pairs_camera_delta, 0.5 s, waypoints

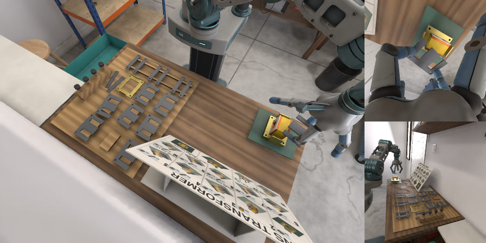R 378 25 534, -1 41 91, 74 -61 28, 72, tips 0 -45 157, 127 0 135, 0 46 158, -103 0 152. Base. Camera 617, 1 -42 -91

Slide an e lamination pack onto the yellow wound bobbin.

position x=+38 y=+23 z=+55 rotation rx=-0.4 ry=-7.5 rz=-17.2 grip=-15 thumb thumb_x=+0 thumb_y=+31 thumb_z=-11 index index_x=+0 index_y=+0 index_z=+0 middle middle_x=+0 middle_y=-49 middle_z=-25 ring ring_x=+0 ring_y=+0 ring_z=+0 | base forward=+0 left=+0 turn_left=+0.0
